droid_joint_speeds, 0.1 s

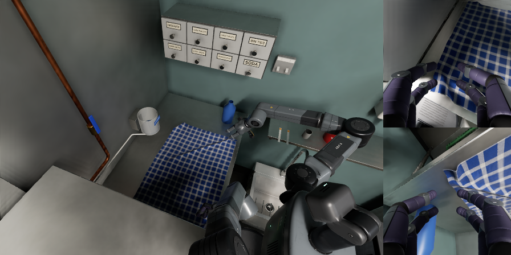R joints 73 131 -88 120 -97 49 114, 384 -627 60, 41 -23 -88, 50 87 0, 44, tips 22 -32 176, 22 32 176, -22 31 176, -22 -31 176. L joints 137 -6 -121 124 -88 68 52, 390 -20 58, 56 25 -79, 38 -92 -2, 44, tips 22 32 176, 22 -31 176, -22 -32 176, -22 32 176. Torso joints 642. Camera 364 235 1078, 22 -60 -77, -93 -36 1

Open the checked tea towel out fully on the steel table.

[0.00, 0.00, 0.04, 0.02, 0.00, 0.03, 0.03, 0.71, 0.000, 0.000, 0.000, 0.000, 0.000, 0.000, 0.000, 0.000, 0.000, 0.000, 0.000, 0.000, 0.01, 0.01, 0.01, 0.02, 0.00, 0.00, 0.01, 0.71, 0.000, 0.000, 0.000, 0.000, 0.000, 0.000, 0.000, 0.000, 0.000, 0.000, 0.000, 0.000, 0.000]
